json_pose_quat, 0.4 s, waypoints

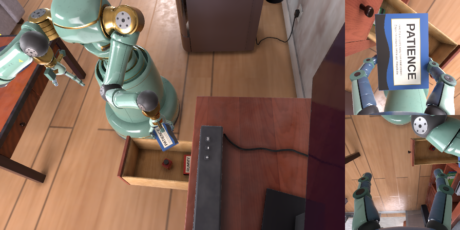R 358 7 789, 0 0 -100, 0 100 0, 83, tips 0 -50 96, 0 49 97. L 422 298 583, 17 14 -98, 49 -87 -4, 59, tips 0 36 96, 0 -34 97. Camera 775 493 1337, -49 -19 -85, -13 98 -15
{"right": {"position": [0.358, 0.007, 0.789], "rotation": [0.002, 0.001, -1.000, 0.001], "gripper": 0.083, "thumb": [0.000, -0.050, 0.096], "index": [0.000, 0.049, 0.097]}, "left": {"position": [0.422, 0.298, 0.583], "rotation": [0.045, -0.962, -0.247, -0.102], "gripper": 0.059, "thumb": [0.000, 0.036, 0.096], "index": [0.000, -0.034, 0.097]}}

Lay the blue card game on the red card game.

{"left": {"position": [0.429, 0.319, 0.421], "rotation": [0.010, -0.991, -0.050, -0.125], "gripper": 0.044, "thumb": [0.000, 0.008, 0.091], "index": [0.000, 0.007, 0.083]}}
